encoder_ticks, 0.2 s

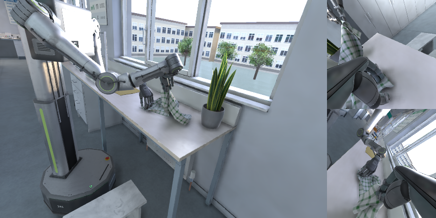R joints 49 8 69 66 -105 -91, 699 -51 1089, 17 32 -93, -49 85 21, 0, tips 16 52 146, 26 57 149, 2 59 150, -15 58 145, -33 59 130. L joints 6 -1 106 27 -86 -44, 527 149 871, 0 -1 -100, -64 77 -1, 43, tips 18 -25 148, 25 -86 149, 4 -86 149, -15 -86 145, -33 -89 130. Torso joints 898. Camera 738 -1000 1380, -4 91 -41, 99 8 9
2607,2134,2834,2801,856,1008,0,16,52,146,26,57,149,2,59,150,-15,58,145,-33,59,130,2120,2039,3258,2350,1072,1546,43,18,-25,148,25,-86,149,4,-86,149,-15,-86,145,-33,-89,130,898

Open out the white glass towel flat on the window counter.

2607,2134,2834,2801,856,1008,0,23,83,128,22,36,138,6,46,143,-15,58,145,-33,60,130,2118,2039,3255,2350,1075,1544,42,18,-25,148,25,-87,149,5,-86,150,-15,-86,145,-32,-89,130,898
